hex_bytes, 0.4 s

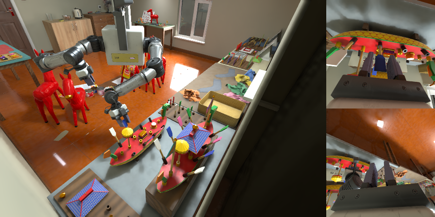R -419 472 839, 23 96 14, -20 -10 97, 20. L -201 647 673, 41 87 -29, 59 -1 81, 36. Base. Camera 1552, 3 62 79, 100 -4 0

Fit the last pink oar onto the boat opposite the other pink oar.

800800800800800800C8E8078047D2800800800923800800800
